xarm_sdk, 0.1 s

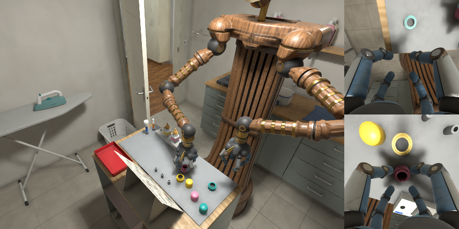R 577 -8 64, 0 0 -100, -34 -94 0, 65, tips 0 -42 179, 42 0 179, 0 42 179, -42 0 179. L 447 245 193, 0 0 -100, 66 -75 0, 65, tips 0 42 179, 42 0 179, 0 -42 179, -42 0 179. Base. Camera 1236 554 1058, -56 -60 -57, -74 67 2
right.set_servo_cartesian([577.1, -8.1, 64.4, 179.8, -0.1, -19.8])
right.set_gripper_position(283)
right.move_thumb(0.0, -42.1, 179.1)
right.move_index(42.4, 0.3, 179.1)
right.move_middle(-0.1, 42.4, 178.9)
right.move_ring(-42.1, -0.2, 178.8)
left.set_servo_cartesian([447.0, 244.5, 192.6, 180.0, 0.0, 41.2])
left.set_gripper_position(282)
left.move_thumb(0.0, 42.3, 178.7)
left.move_index(42.1, 0.0, 178.6)
left.move_middle(-0.4, -42.2, 178.7)
left.move_ring(-42.4, 0.4, 178.6)
base.move(0.0, 0.0, 0.0)

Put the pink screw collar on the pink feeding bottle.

right.set_servo_cartesian([576.4, -8.5, 58.7, 179.8, -0.2, -19.8])
right.set_gripper_position(281)
right.move_thumb(0.0, -42.2, 179.3)
right.move_index(43.2, 0.3, 179.3)
right.move_middle(-0.1, 42.9, 179.4)
right.move_ring(-41.5, -0.2, 179.0)
left.set_servo_cartesian([446.6, 244.1, 192.8, 179.9, 0.0, 41.3])
left.set_gripper_position(283)
left.move_thumb(0.0, 41.5, 178.7)
left.move_index(42.2, 0.0, 178.6)
left.move_middle(-0.4, -42.3, 178.6)
left.move_ring(-41.7, 0.4, 178.7)
